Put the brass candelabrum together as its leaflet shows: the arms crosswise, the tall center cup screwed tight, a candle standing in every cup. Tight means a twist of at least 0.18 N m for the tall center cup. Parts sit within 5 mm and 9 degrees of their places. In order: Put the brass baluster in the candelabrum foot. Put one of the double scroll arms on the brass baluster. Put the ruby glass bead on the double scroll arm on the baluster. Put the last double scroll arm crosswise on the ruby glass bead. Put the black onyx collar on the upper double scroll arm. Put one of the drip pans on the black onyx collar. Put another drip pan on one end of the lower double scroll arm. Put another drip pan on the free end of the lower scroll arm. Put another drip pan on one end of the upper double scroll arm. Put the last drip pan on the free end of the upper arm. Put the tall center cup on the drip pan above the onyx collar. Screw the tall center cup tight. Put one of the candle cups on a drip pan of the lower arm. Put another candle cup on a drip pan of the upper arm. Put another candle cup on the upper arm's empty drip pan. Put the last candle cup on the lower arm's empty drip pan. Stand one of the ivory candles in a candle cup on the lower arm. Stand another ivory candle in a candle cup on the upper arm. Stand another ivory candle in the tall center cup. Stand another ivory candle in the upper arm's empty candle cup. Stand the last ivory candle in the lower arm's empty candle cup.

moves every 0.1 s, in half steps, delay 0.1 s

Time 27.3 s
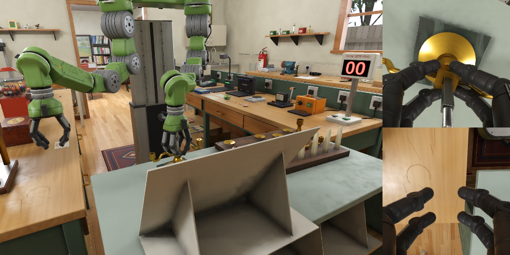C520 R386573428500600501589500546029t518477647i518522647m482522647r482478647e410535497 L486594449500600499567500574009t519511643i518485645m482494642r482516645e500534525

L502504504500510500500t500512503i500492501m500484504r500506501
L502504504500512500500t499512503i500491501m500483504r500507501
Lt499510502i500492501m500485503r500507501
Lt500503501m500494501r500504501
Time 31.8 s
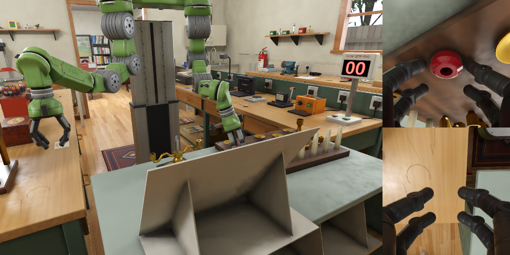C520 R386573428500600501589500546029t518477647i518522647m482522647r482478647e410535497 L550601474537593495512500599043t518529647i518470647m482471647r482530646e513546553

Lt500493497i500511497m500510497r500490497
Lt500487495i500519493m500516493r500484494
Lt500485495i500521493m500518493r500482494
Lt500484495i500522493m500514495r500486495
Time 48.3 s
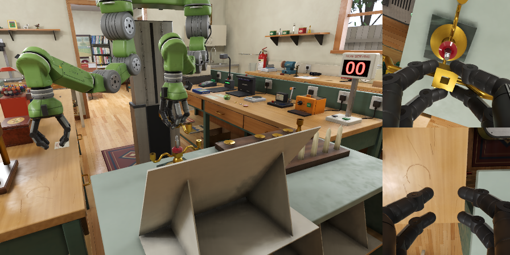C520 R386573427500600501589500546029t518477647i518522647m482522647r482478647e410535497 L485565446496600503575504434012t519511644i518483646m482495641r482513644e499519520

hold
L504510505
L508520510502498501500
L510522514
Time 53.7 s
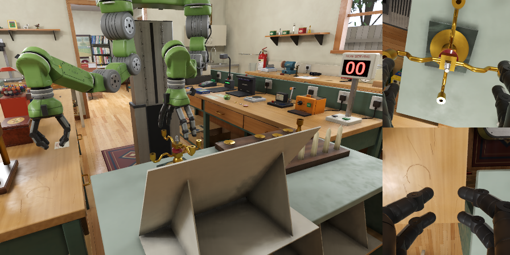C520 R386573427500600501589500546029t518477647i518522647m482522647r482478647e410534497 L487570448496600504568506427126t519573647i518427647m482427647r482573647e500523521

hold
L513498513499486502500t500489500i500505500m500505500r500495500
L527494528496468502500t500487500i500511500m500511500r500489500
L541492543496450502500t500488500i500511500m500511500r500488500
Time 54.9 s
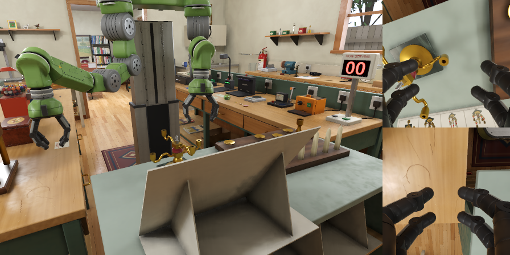C520 R386573427500600501589499546029t518477647i518522647m482522647r482478647e410534497 L510567469498599489597505522073t519549647i518460643m482458645r482540642e509528548

L555508543495430497500t500491494i500511490m500511488r500489491
L554508542496432495500t500491491i500505496m500511493r500497496
L553508539497432493500t500490488i500503499m500503498r500498499
L554510537499432494500t500489490i500503500m500504500r500497500
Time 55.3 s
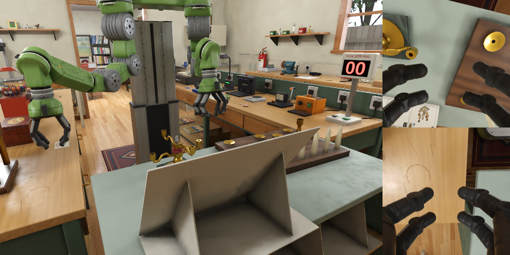C520 R386573428500600501589500546029t518477647i518522647m482522647r482478647e410534497 L522568478507599486574504567050t519537639i518471631m482472631r482529631e510529559

L556514536499432494500t500491494m500502500
L557518534497432493500t500496499m500502499r500498499
L558520532498430492500t500502502i500506498m500506498r500494498
L557520530500430493500t500498499i500501500m500501500r500499500
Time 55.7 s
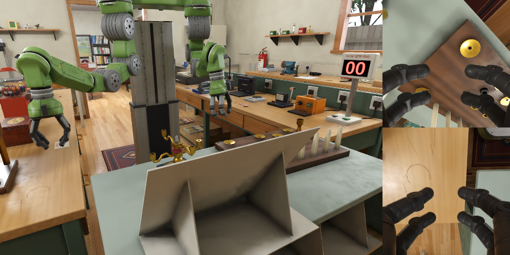C520 R386573427500600501589500546029t518477647i518522647m482522647r482478647e410534497 L534570485517598491532503595038t519528632i518474631m482474631r482526631e510530563

L556522529500432493500
L558526525500432493500r500502501
L559528524502432494500
L557530522503432492500m500499500
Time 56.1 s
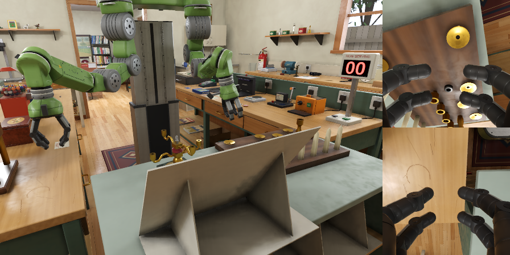C520 R386573428500600501589500546029t518477647i518522647m482522647r482478647e410534497 L546575490524597502482502598035t519526631i518475631m482475631r482525631e511529563

L556530521503432492500
L556532521505432493500
L558534521503432495500
L560536519503432495500
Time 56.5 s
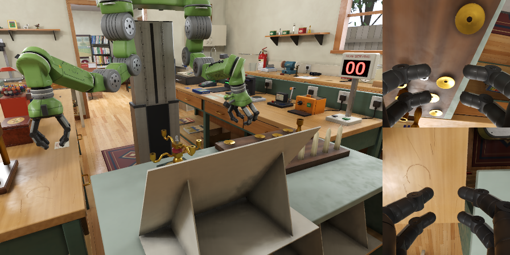C520 R386573428500600501589500546029t518477647i518522647m482522647r482478647e410534497 L558582495523596518436501577035t519526631i518475631m482475631r482525631e515528556

L559538516505432496500
L560540515505432496500
L562542516505432496500
L563542514506432499500
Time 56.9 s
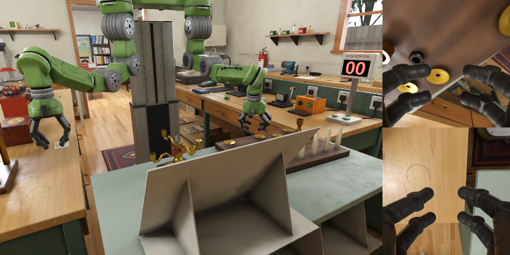C520 R386573427500600501589500546029t518477647i518522647m482522647r482478647e410534497 L570590498512594531407500535035t519526631i518475631m482474631r482525631e524526547

L561540513506436499500
L548532511504450498500
L532522510501466498500
L515512506498482499500
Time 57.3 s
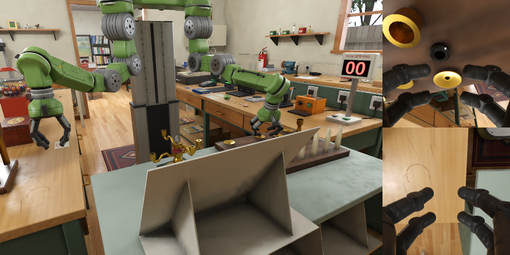C520 R386573427500600501589500546029t518477647i518522647m482522647r482478647e410534497 L582597500497592538400500494035t519526631i518475631m482474631r482525631e536523537

hold
hold
hold
hold
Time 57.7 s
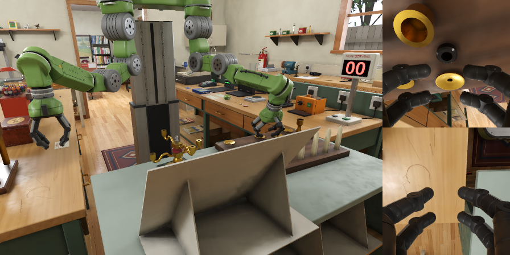C520 R386573428500600501589500546029t518477647i518522647m482522647r482478647e410534497 L583598501496593537401500489035t519526631i518475631m482474631r482525631e539523537

hold
L500504500
L500504500
L500502500
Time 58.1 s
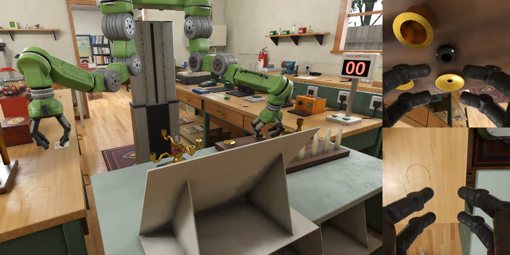C520 R386573427500600501589500546029t518477647i518522647m482522647r482478647e410534497 L583598500496593537401500489035t519526631i518475631m482474631r482525631e538523536

hold
hold
hold
L501518503
L499534502
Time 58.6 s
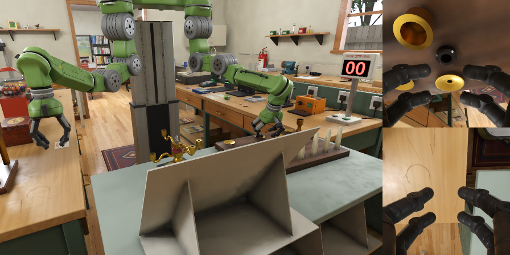C520 R386573428500600501589500546029t518477647i518522647m482522647r482478647e410534497 L583598500496593537401500489035t519526631i518475631m482474631r482525631e539523536

L499538504
L501534503
L501520503
L499508502
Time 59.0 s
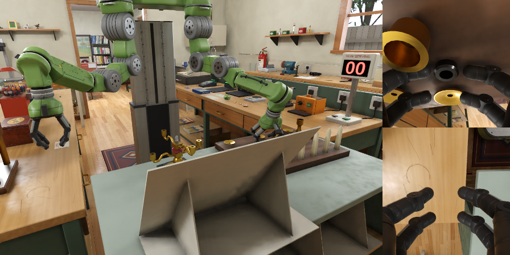C520 R386573428500600501589500546029t518477647i518522647m482522647r482478647e410534497 L583605500496593537401500489034t519525630i518476630m482474631r482525631e539526535

Lt500495501i500505501m500506500r500494500
Lt500489501i500511501m500511500r500489500
Lt500489501i500511501m500512500r500489500
Lt500500499i500502499m500502498r500498498
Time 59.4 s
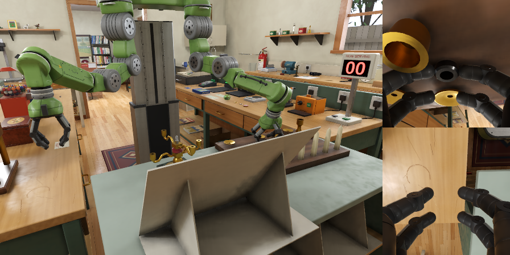C520 R386573428500600501589500546029t518477647i518522647m482522647r482478647e410534497 L583605500496593537401500489022t519519631i518480630m482481631r482518631e539526536

L499502504t500500498i500505497m500502497r500498497
L499490504t500497496i500509494m500505495r500495495
L501474503t500497498i500506497m500504498r500496498
L499468504t500496499i500505499m500502500r500497500
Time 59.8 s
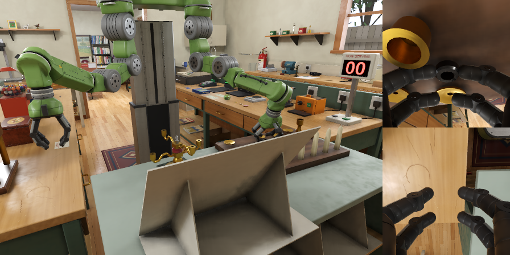C520 R386573427500600501589500546029t518477647i518522647m482522647r482478647e410534497 L583603500496593537401500489021t519520630i518482629m482487627r482513627e539526536

L499474504i500503500m500499502r500501502
hold
L501498503t500497499i500504499
Li500505498
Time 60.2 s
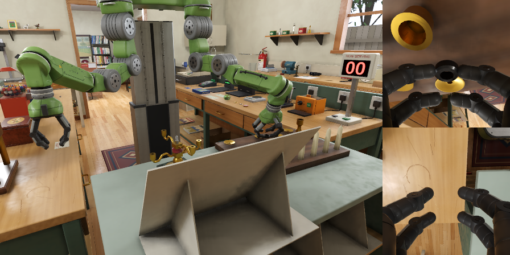C520 R386573428500600501589500546029t518477647i518522647m482522647r482478647e410534497 L583599501496593537401500489022t519519630i518481630m482487629r482513628e538523537

hold
hold
hold
L498500503
hold
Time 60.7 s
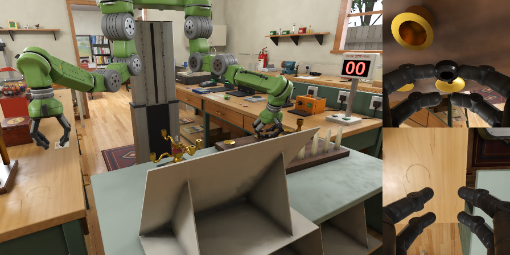C520 R386573428500600501589500546029t518477647i518522647m482522647r482478647e410534497 L583599501496593537401500489022t519519630i518481630m482487629r482513629e539523537

L501500503
hold
hold
L481490496500512500500e482504505
L461476490500528500500e462510513
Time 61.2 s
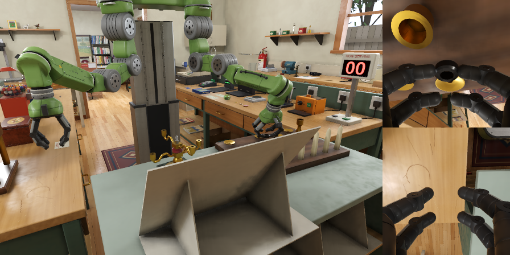C520 R386573428500600501589500546029t518477647i518522647m482522647r482478647e410534497 L583599501496593537401500489022t519519630i518481630m482487629r482513629e538523537

L441464486500542500500i500506498r500499500e448510520
L426454483500552500500t500496498i500507497m500502499r500498499e443504524
L420450482502558501500t500495498i500508497m500503499r500497499e443500524
L420450479502560501500i500508496m500503498r500497498e448498523
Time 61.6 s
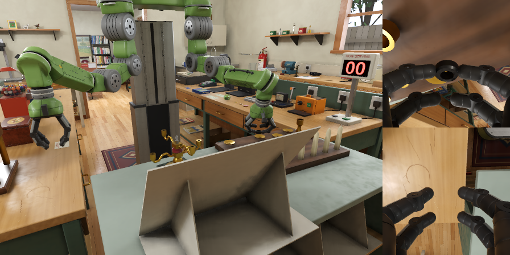C520 R386573428500600501589500546029t518477647i518522647m482522647r482478647e410534497 L572591498507593536401501517022t519519630i518481630m482487629r482513628e528526541

L422454476502560501500t500494497i500509495m500503498r500497498e455500520
L423458471502558501500t500493497i500510495m500503498r500497498e460504516
L424462469502558501500
L425464468502558501500
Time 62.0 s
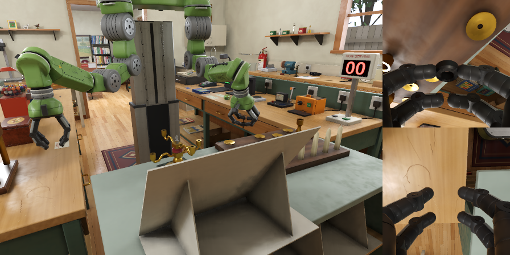C520 R386573428500600501589500546029t518477647i518522647m482522647r482478647e410534497 L555581492523593530418501558021t519519630i518482630m482490626r482509626e517527547

L425468468502558501500
L427472469501558503500
L428476467501558503500
L428480463502558501500
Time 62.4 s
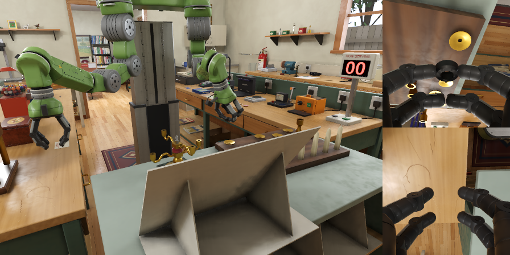C520 R386573427500600501589500546029t518477647i518522647m482522647r482478647e410534497 L539573485533592518450501587021t519519631i518482630m482492626r482508626e511527549

L429486458500558500500
L429492456499558502500
L431494452499560502500
L432496451499560502500
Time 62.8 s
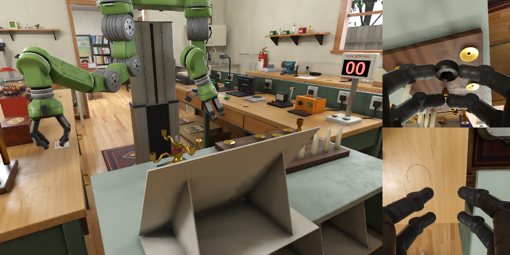C520 R386573427500600501589500546029t518477647i518522647m482522647r482478647e410534497 L524569475538592503491500600021t519519631i518482630m482492626r482508626e507529548

L433498449500558500500
L433502449500558500500
L433506446499558502500
L433510442499558502500
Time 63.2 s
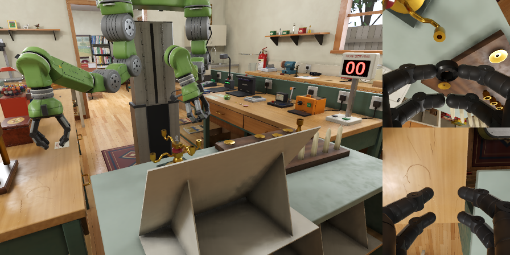C520 R386573427500600501589500546029t518477647i518522647m482522647r482478647e410534497 L509569464536592488535499594021t519519631i518482630m482492626r482508626e502532544

L438512438499558502500
L443514439499556502500
L455514452497546501500
L471512468496532502500
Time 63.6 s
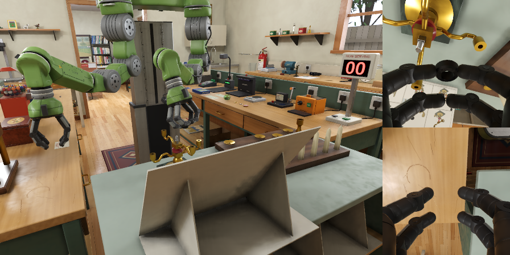C520 R386573427500600501589500546029t518477647i518522647m482522647r482478647e410534497 L495571450528593475570499571021t519519631i518482630m482492626r482508626e498534537

L486508485498516503500
Lt500494497i500508497m500499501r500501501
Lt500495497i500507498m500498502r500502502
Lt500497498i500504499m500495503r500505503
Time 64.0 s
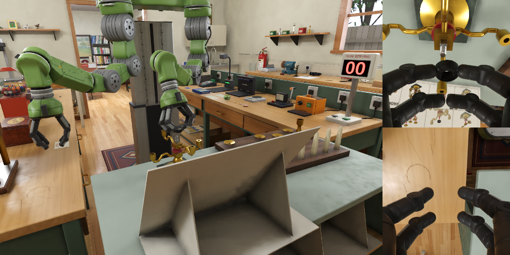C520 R386573427500600501589500546029t518477647i518522647m482522647r482478647e410534497 L491572445523593470580500560021t519519631i518482630m482492626r482508626e497535535

hold
hold
L495508504e497488501
L489514505498500499500
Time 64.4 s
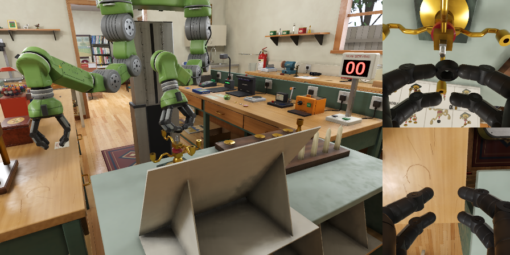C520 R386573427500600501589500546029t518477647i518522647m482522647r482478647e410534497 L491572445523593470580500560022t519519630i518481631m482487629r482512629e497535536

L492516504
L497518505
L499520502
L501526503
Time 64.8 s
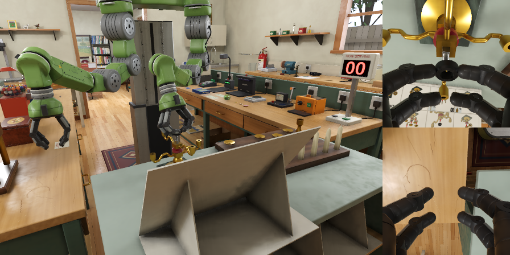C520 R386573428500600501589500546029t518477647i518522647m482522647r482478647e410534497 L489575445523592469580500560022t519519630i518481631m482487629r482513629e497535536

L501528503
L501526503
L501526503
L501526503
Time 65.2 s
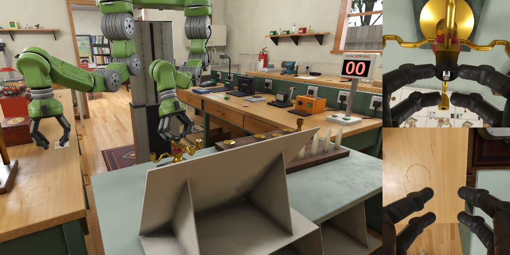C520 R386573427500600501589500546029t518477647i518522647m482522647r482478647e410534497 L489581445523592469580500560022t519519630i518481631m482487629r482513629e497537537

L501516503
hold
Li501506498m500501499r500499499
Lt500496499m500502499r500498499
hold
Lt500499499i500502499m500500501r500500501
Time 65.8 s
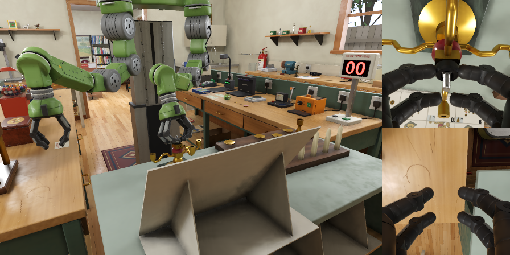C520 R386573427500600501589500546029t518477647i518522647m482522647r482478647e410534497 L489584445523592469580500560021t519519630i518482630m482488628r482512628e497538537

Lt500501500i500499500m500498501r500502501
Lm500497501r500503501
Lt500502500i500498500m500496500r500504500
Lt500503500i500497500m500496500r500504500
Lt500507501i500494500m500492500r500508500
Lt500505501i500494500m500491501r500509501
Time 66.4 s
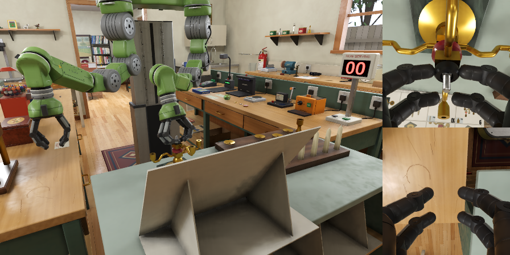C520 R386573427500600501589500546029t518477647i518522647m482522647r482478647e410534497 L489584445523592469580500560026t519521630i518479630m482484629r482515629e497538537

Li500497500r500508501
Lr500505501
Lt500499500m500498501
hold
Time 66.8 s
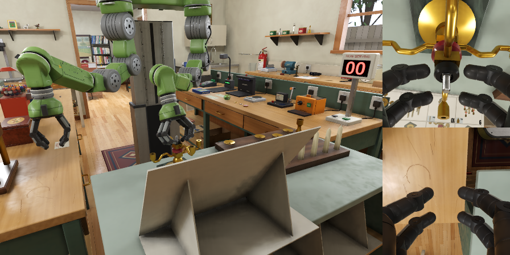C520 R386573428500600501589500546029t518477647i518522647m482522647r482478647e410534497 L489584445523592469580500560036t519526631i518474630m482476630r482524630e497538537

hold
L499500504m500499500
L499496504
L499476504
L502452504
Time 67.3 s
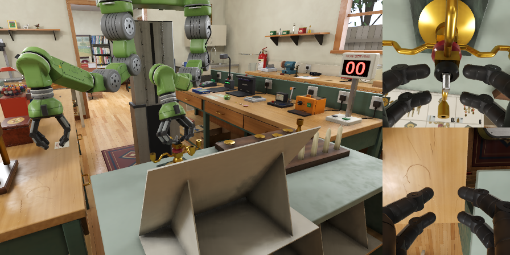C520 R386573427500600501589500546029t518477647i518522647m482522647r482478647e410534497 L489583446523592469580500560035t519525630i518474630m482475630r482525630e497538538

L509426504502500501500
L522414503503500502500t500503500i500497500m500497500r500503500
L549434502507500505500t500506500i500495500m500495500r500506500
L578472503508500506500m500495500
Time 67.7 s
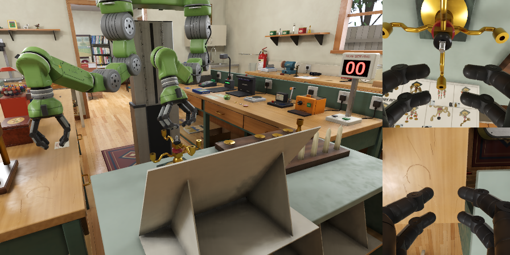C520 R386573428500600501589500546029t518477647i518522647m482522647r482478647e410534497 L492567446522593470580501560037t519527630i518473630m482473630r482526630e498533536

L595512503510500507500
L600538503512500508500
L600548503512500508500
L597548504512500508500
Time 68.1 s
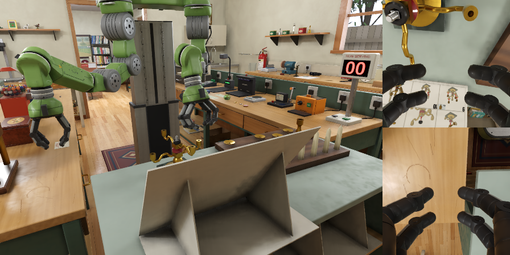C520 R386573427500600501589500546029t518477647i518522647m482522647r482478647e410534497 L511571446516596478580500560046t519531630i518470630m482469631r482531630e505531534

L597552504512500508500
L597552504510498507500
L599552505510498507500
L599552505510500507500
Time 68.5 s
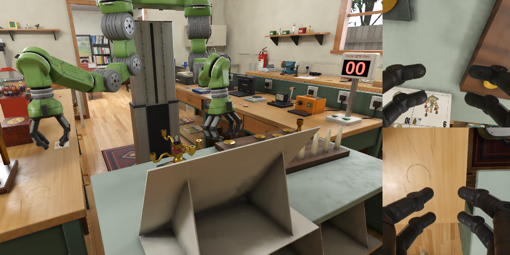C520 R386573427500600501589500546029t518477647i518522647m482522647r482478647e410534497 L532582446510599486580500560046t519531630i518469630m482469631r482531630e514532531

L599552505509500508500
L597552504509500508500
L597550504510500507500
L593546506508500506500
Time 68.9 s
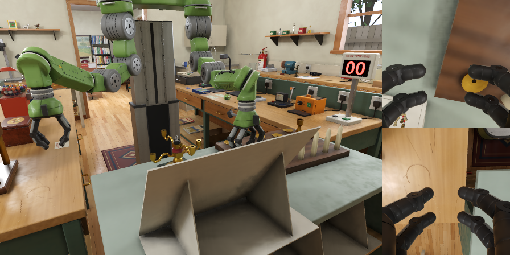C520 R386573427500600501589500546029t518477647i518522647m482522647r482478647e410534497 L553593447503600495580501560046t519531630i518469630m482469631r482531630e524531525

L574536505507500505500
L550526505505500503500
L525512503
hold
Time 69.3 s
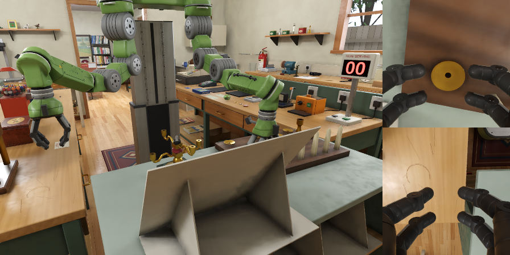C520 R386573427500600501589500546029t518477647i518522647m482522647r482478647e410534497 L567600448499600500580500560046t519531630i518469630m482469631r482531630e534527517

hold
hold
hold
hold
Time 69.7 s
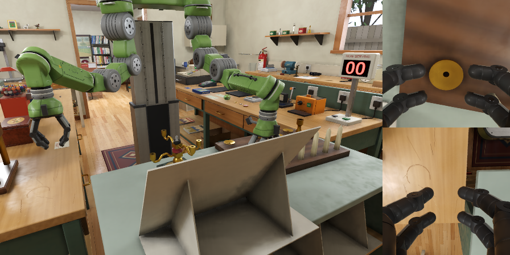C520 R386573428500600501589500546029t518477647i518522647m482522647r482478647e410534497 L567600448500600500580500560046t519531630i518469630m482469631r482531630e535527517

L502504501
hold
hold
hold
L502516501e503486492
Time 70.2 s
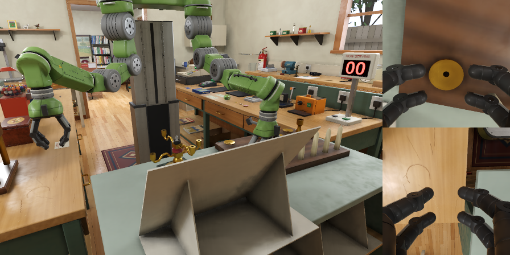C520 R386573427500600501589500546029t518477647i518522647m482522647r482478647e410534497 L567600448500600500580500560046t519531630i518469630m482469631r482531630e535527517

L503532499
L506536499
L506532499
L504520501
